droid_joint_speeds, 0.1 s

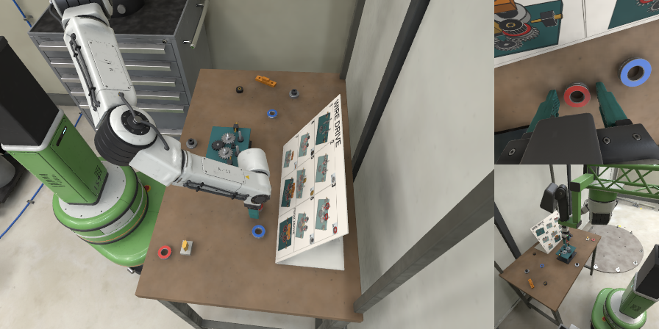R joints 68 78 -130 76 -94 49 -159, 725 -240 13, 1 0 -100, -13 -99 0, 60. Torso joints 606. Base. Camera 781 -702 935, -9 55 -83, 100 7 -6

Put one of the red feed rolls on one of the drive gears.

[0.01, -0.02, 0.02, -0.05, 0.05, 0.02, -0.08, 0.79, 0.000, 0.000, 0.000, 0.00]
